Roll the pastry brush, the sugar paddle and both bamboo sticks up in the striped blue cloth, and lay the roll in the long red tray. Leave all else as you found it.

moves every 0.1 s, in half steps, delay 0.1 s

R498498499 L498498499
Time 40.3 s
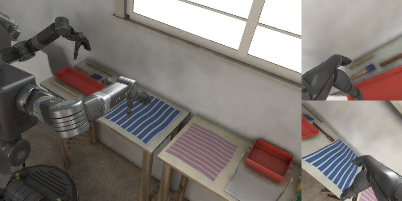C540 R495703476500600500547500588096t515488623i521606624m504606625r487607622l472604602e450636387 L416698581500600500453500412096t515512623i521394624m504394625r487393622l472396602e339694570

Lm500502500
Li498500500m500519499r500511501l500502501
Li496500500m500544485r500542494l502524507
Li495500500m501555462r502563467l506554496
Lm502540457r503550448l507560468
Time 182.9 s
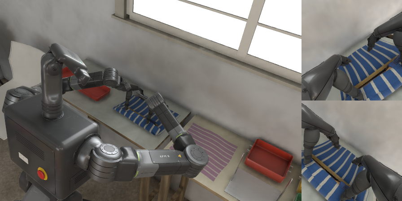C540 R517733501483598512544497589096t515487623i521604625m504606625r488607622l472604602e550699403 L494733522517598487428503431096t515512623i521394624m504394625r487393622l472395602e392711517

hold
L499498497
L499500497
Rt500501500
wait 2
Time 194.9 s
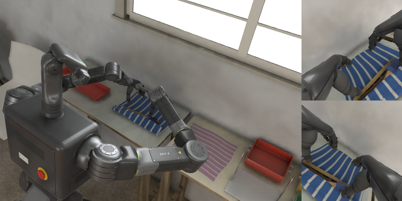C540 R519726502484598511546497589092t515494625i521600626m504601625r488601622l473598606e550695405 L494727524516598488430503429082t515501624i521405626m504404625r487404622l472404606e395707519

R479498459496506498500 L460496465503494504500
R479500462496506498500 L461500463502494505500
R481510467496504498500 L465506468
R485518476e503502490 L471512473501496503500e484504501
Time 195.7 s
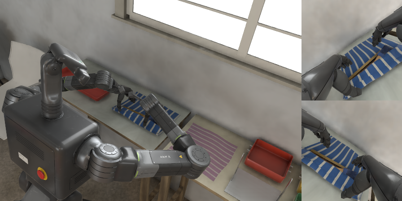C540 R514732492486599509550499587093t515493624i521601625m504601625r488601622l473598606e551697400 L483731514513599491433502425082t515501624i521405626m504404625r487404622l472404606e388710518

R500518500 L498524499
R500512500 L498514499
R500504500
L498500499
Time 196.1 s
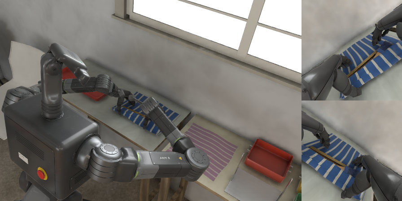C540 R514736492486599509550499587093t515493624i521601625m504601625r488601622l473598606e551699399 L483736514513599491433502425082t515501624i521405626m504404625r487404622l472404606e386713517

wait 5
R499498497
hold
hold
R500498500
hold
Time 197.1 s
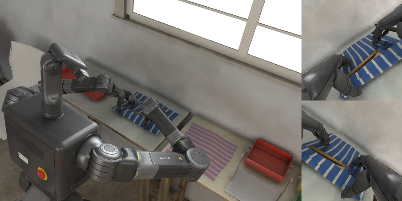C540 R514736492486599509549499587093t515493624i521601625m504601625r488601622l473598606e551699399 L483736514513599491433502425082t515501624i521405626m504404625r487404622l472404606e386713517

hold
R498502499499500497500 L499502497
R497508501 L499506497
R497512501 L499510497
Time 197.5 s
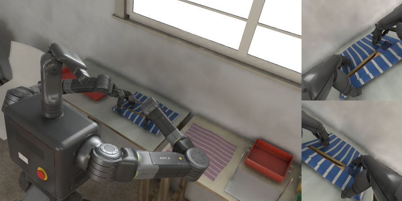C540 R515736492487599509549499587093t515493624i521601625m504601625r488601622l473598606e551699399 L483737513513599491433502425082t515501624i521405626m504404625r487404622l472404606e386713517

R497512501500502500500 L499510497498500499500
hold
R498502499
hold
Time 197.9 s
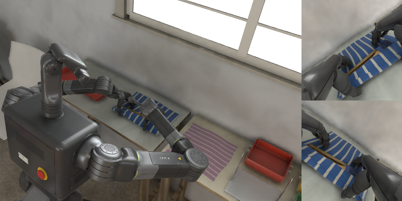C540 R514739492487599509550499586093t515493624i521601625m504601625r488601622l473598606e550701400 L483739513513599490433502425082t515501624i521405626m504404625r487404622l472404606e385714516

hold
R497498496t500507500i500494500m500494500r500495500l500494503 L497498496t500493500i500505500m500506500r500505500l501505502
R496498495t500512500i500489500m500489500r500489500l500488503 L497498494t500487500i500511500m500511500r500510500l501510503
R494498494t500512500i500489500m500488500r500488500l500488503 L495498493t500487500i500511500m500512500r500511500l500511502
R496496495t500512500i500489500m500488500r500488500l500496500 L493498492t500488500i500511500m500512500r500511500l500511501
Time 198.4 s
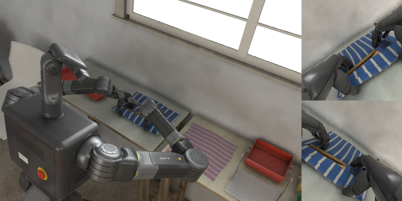C540 R514739492487599509550499586076t515502624i521592626m504593625r488593622l473587610e550701400 L483739513513599490433502425065t515493624i521413626m504412625r487411622l473411609e385714516

R497496494t500506500i500489500m500488500r500489500l499502499 Lt500499500i500502500m500504500l500504500
R497498494t500505500i500498500m500499500r500495500l499503498 L494498494t500496500i500502500r500506500l500503500
R494498494t500508500i500498500m500499500r500496500l499500498 L496498495t500493500i500503500m500501500r500505500l500503500
R494498494t500509500i500498500r500497500l499499498 L495498493m500501500r500503500
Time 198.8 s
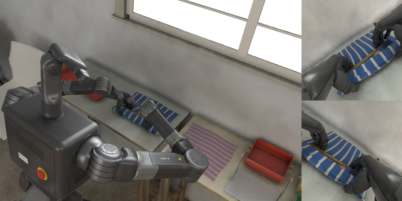C540 R513739491487599509550499586058t515510624i521583626m504584625r488582622l474582611e550701399 L482739512513599490433502425052t515486624i521418626m504419625r487421622l473419609e385714516

R494498494m500498500 L497498494t500494500i500504500m500502500r500503500l500503500
R495498493t500506500i500496500m500497500r500496500l499498499 L497498494t500495499i500505499m500503499r500503500l500504500
R495498493t500506499i500496499m500497499r500499500l500497500 L497498494t500495499r500503500
R495498493i500495499m500497499r500499500 L495498493t500495499i500505499m500503500r500503500
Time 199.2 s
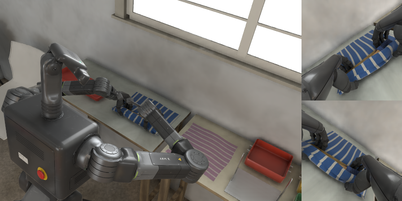C540 R512738490487599509550499586050t515516625i521581626m504582625r488580622l472580609e550701399 L481739511513599490433502425044t515481624i521421625m504422625r487425622l472424609e385715516

Rt500497500i500498500m500498500l500503500 Li500505500l500501500
Ll500501500
Rm500498501 Lt500494499r500502499l500501500
Rt500499500i501499500 Li500505500m500502500l500501500
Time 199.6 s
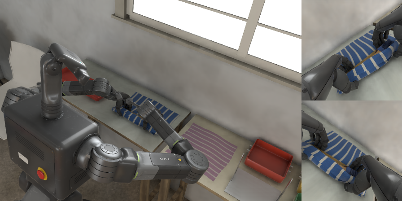C540 R512738489487599509550499586051t515513625i521580625m504580625r488580622l472581609e550701398 L481739510513599490433502425043t515481624i521422625m504423625r487426622l472425609e384715516

Ri501499500 Ll500501500
Lt500494500r500501500
Rt500501500 L498498499i500505499l500501500
Rm500500499 Lt500501500i500503499r500497500l500496500
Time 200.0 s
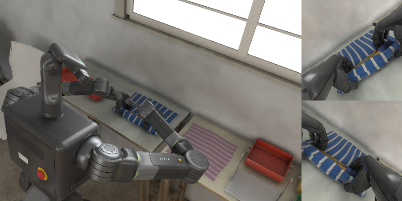C540 R512738489487599509550499586052t515513625i522579625m504579626r488580622l472582609e550701398 L481739510513599491433502425043t515481624i521423626m504424625r487427621l472426609e384715516

Rt500502500i499500500 Li500503500l500496500
Lm500502500
Rt500502500 Lt499499500i501503500
Rt500502500 Lt499498500i501504499
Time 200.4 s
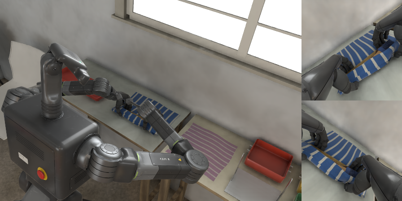C540 R512739489487599509550499586051t515513625i521579625m504579625r488580622l472582609e550701398 L481739510513599490433502425044t515483624i521424626m504425625r487424621l472423609e384715516

Lm501500500
Rt500503500 Lt499497500m500499500
Lt499496500i500503500
Rm500500501
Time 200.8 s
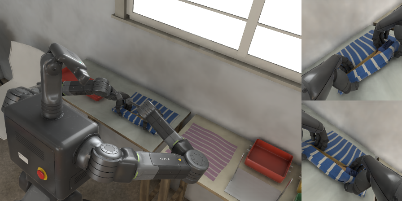C540 R512739489487599509550499586051t515513625i521579625m504580625r488580622l472582609e550701398 L481739510513599490433502425044t515483624i522424625m504425625r487424621l472422609e384715516

Lt499496500i499504500
Rt500503499i501500500 Lt499496500m500501500
hold
Lt499495500i500505500
Ri500499500 Lt499495499
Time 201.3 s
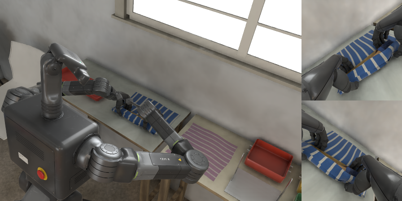C540 R512738489487599509550499586051t515514624i521580625m504580626r488580622l472582609e550701398 L481739510513599490433502425043t515483625i521424626m504425625r487424621l472422609e384715516

Rm499498499
Li500506499
Rt500502500
Ri500498500 Lt499495499
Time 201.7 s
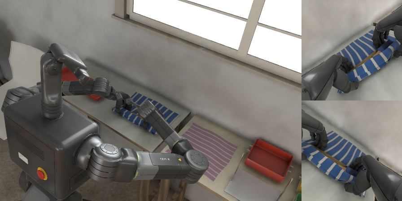C540 R512738489487599509550499586051t515514624i521580625m503580625r488580622l472582609e550701398 L481738510513599491433502425043t515482625i521424626m504425625r487424621l472422609e384715516

hold
Rm501499500 Lt500494499
Rt500503501i499499500
Li501506499
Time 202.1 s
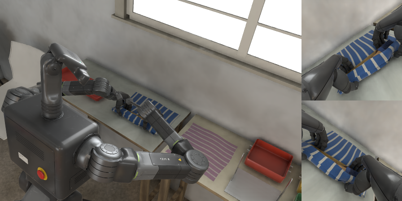C540 R512738489487599509550499586051t515514624i521579626m504580625r488580622l472582609e550701398 L481739510513599491433502425043t515482624i521424626m504425625r487424621l472422609e384715516

hold
hold
Lt499493500
Rm500498500 Li500507499
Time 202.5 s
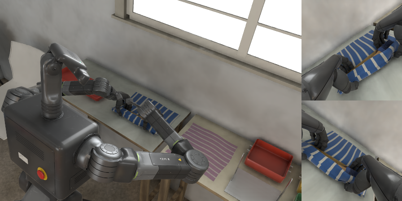C540 R512738489487599509550499586051t515514625i520579626m504580625r488580622l472582609e550701398 L481738510513599491434502425042t515482624i522425625m504425625r487424621l472422609e384715516

Rt501504499 Li499507499
Ri501499499 Lt499493499
hold
hold
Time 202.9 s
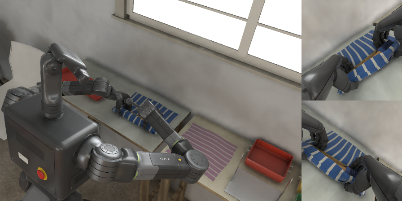C540 R512738489487599509550499586051t515514624i521579625m504580625r488580622l472582609e550701398 L481738510513599491434502425042t515482625i521424625m504425625r487424621l472422609e384715516

hold
Lt500494499
Ri500499501
hold
Rt500504500m499498500 Li500508499
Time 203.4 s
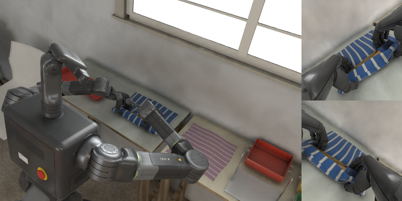C540 R512738489487599509550499586051t515514624i521580625m504580625r488580622l472582609e550701398 L481738510513599491434502425042t515482625i521424625m504425625r487424621l472422609e384715516

Lt500493498
Ri499498500
Li500508498
hold
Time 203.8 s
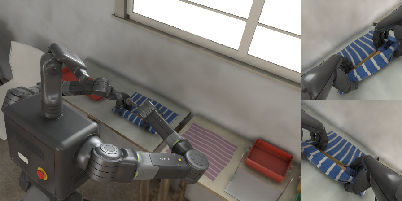C540 R512738489487599509550499587051t515514624i521579626m503580626r488580622l472582609e550701398 L481738510513599491434502425042t515481624i521424625m504425625r487424621l472422609e384715516

hold
Rm501498499
Lt500493499
Rt500505499 Lt500493500
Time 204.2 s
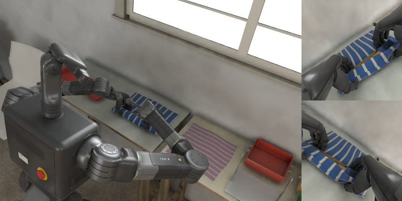C540 R512738489487599509550499587051t515514625i521579626m504580625r488580622l472582609e550701398 L481739510513599491434502425042t515482624i521425625m504425625r487424621l472422609e384715516

Ri500499499 Li500508499
hold
Li499509500
Ri501498500 Lm500501499
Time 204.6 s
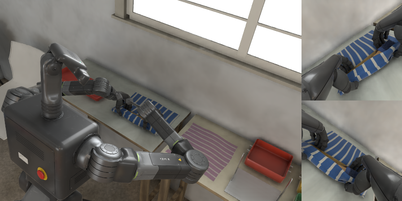C540 R512738489487599509550499586051t515514624i521579625m504580625r488580622l472582609e550701398 L481738510513599491434502425042t515482624i521425625m504425625r487424621l472422609e384715516

hold
hold
Rm500497500r500501500 Lt501492499
Rt500504500 Lm500501500
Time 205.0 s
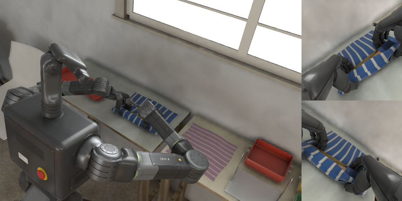C540 R512738489487599509550499586050t515514624i522579625m504580625r488580622l472582609e550701398 L481738510513599491433502425042t515482624i520425626m504425625r487424621l472422609e384715516

Li500509498
Lm500500501
Rt500505500
Rm499498500
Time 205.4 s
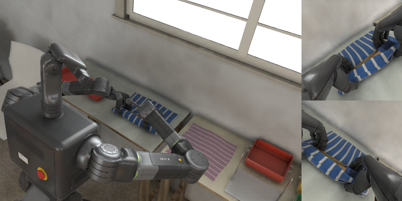C540 R512738489487599509550499586050t515514624i522579625m504579625r488580622l472582609e550701398 L481738510513599491433502425042t515482624i521425625m504425625r487424621l472422609e384715516

Ri499499501 Li501508498
Rt500505500
Rm500497500
hold
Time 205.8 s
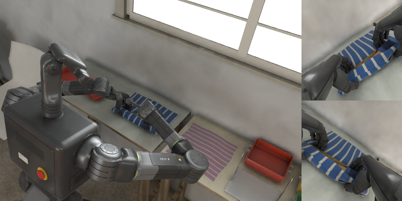C540 R512738489487599509550499587051t515514624i521580626m503580625r488580622l472582609e550701398 L481738510513599491433502425042t516482624i522425625m504425626r487424621l472422609e384715516

hold
Lt500491499i499508499
Rt501505500
Ri500498499 Lt499491499
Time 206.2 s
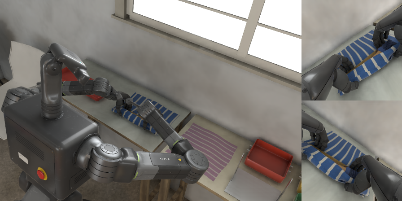C540 R512738489488599509550499587050t515514625i521580626m504580626r488580622l472582609e550701398 L481738510513599490434502425042t516482625i521425625m504425626r487424621l472422609e384715516

Rm501497499
Li500509499
hold
hold
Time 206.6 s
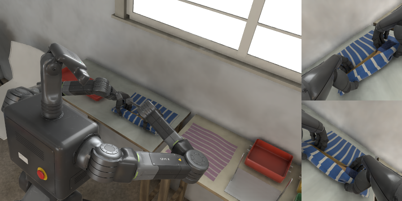C540 R512738489487599509550499586050t515514625i521579625m504579625r488580622l472582609e550701398 L481738510513599491433502425042t515481625i521425625m504425626r487424621l472422609e384715516

Rt501505499 Lm500501499
hold
hold
hold
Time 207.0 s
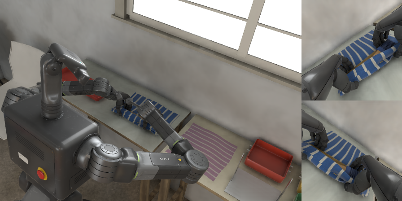C540 R512738489487599509550499586050t515514624i521579625m504579625r488580622l472582609e550701398 L481738510513599491434502425042t515481625i521425625m504425625r487424621l472422609e384715516

Li499510499
hold
Rt500505500m499498500 Lt500492498m501501500
Ri501499500
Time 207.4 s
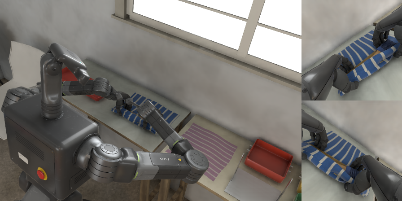C540 R512738489487599509550499586050t515514624i521579625m504579625r488580622l472582609e550701398 L481738510513599491434502425041t515481625i521425626m504425625r487424621l472422609e384715516

hold
hold
Rt500505499
Lm499501500
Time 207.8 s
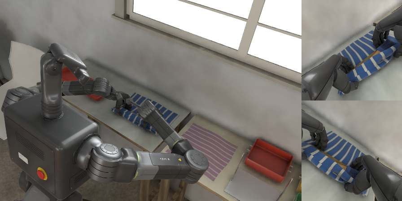C540 R512738489487599509550499587051t515514624i522579625m504580625r488580622l472582609e550701398 L481738510513599491433502425041t515481624i520425626m505425625r487424621l472422609e384715516

Lt500491499
Ri499498500 Li500510498
Rt500505500m501497499
Li501510498
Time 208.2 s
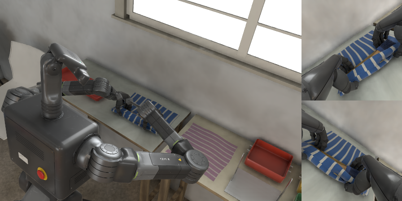C540 R512738489487599509550499587050t515514624i521579625m504580625r488580622l472582609e550701398 L481738510513599491433502425041t515481624i520425626m504425625r487424621l472422609e384715516

hold
Lt500491499i500509498
Lm500500501
Rt500506500m500498500
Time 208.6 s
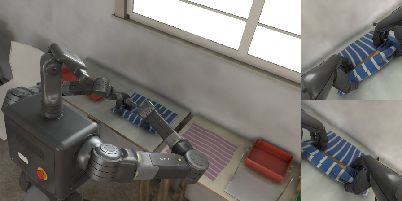C540 R512738489487599509550499586050t515514624i521579625m504579625r488580622l472582609e550701398 L481738510513599491434502425041t515482624i521425625m504425625r487424621l472422609e384715516

Lt500491500
hold
hold
Lt500491499i500509499
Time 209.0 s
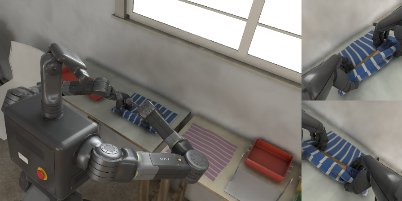C540 R512738489487599509550499586050t515514625i521579625m504580625r488580622l472582609e550701398 L481738510513599491434502425042t515482625i521425625m504425626r487424621l472422609e384715516

Lm500500499
Lt500491498
Rm499497500
Ri500499500
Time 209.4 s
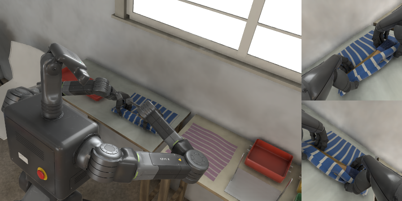C540 R512738489487599509550499586050t515514625i521579625m504580625r488580622l472582609e550701398 L481738510513599491434502425042t515481625i521425625m504425625r487424621l472422609e384715516

hold
hold
hold
Rt500506499
Rm501497500
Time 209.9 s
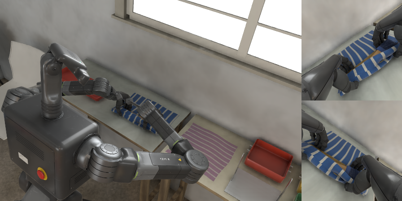C540 R512738489487599509550499587050t515514625i521580625m503580626r488580622l472582609e550701398 L481738510513599491434502425042t515481625i521425625m504425625r487424621l472422609e384715516

Rt500505499 Li499510498
hold
Rm500497499
Ri500498500
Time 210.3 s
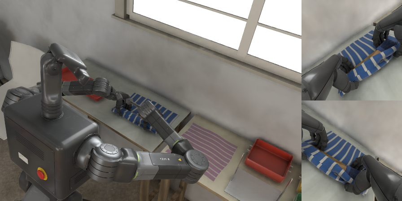C540 R512738489487599509550499586050t515514624i521580625m504580626r488580622l472582609e550701398 L481739510513599491434502425041t515481624i521425625m504425625r487424621l472422609e384715516

hold
hold
Rm500497499
Rt501505500 Li501510498
Lt500492498i501510499
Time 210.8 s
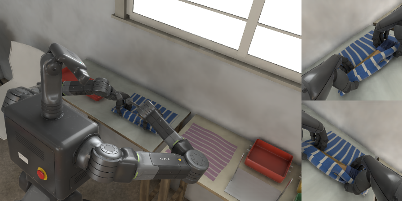C540 R512738489487599509550499586050t515514624i521580625m504580625r488580622l472582609e550701398 L481739510513599491433502425041t515481624i520425625m504425625r487424621l472422609e384715516

hold
Ri501498500
Rm500497500
hold
